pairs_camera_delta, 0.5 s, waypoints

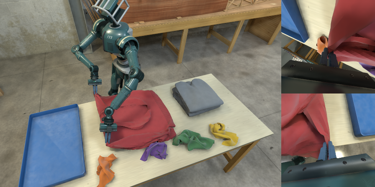R -396 -6 1486, 0 98 20, -90 9 -43, 5. L -226 325 1150, -9 99 9, 93 5 37, 6. Base. Camera 1938, 0 -71 -70

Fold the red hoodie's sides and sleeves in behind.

R: position x=-61 y=+52 z=+24 rotation rx=+0.5 ry=+1.1 rz=+0.3 grip=-5 | L: position x=-59 y=+52 z=+21 rotation rx=+2.9 ry=+1.0 rz=-1.9 grip=-1
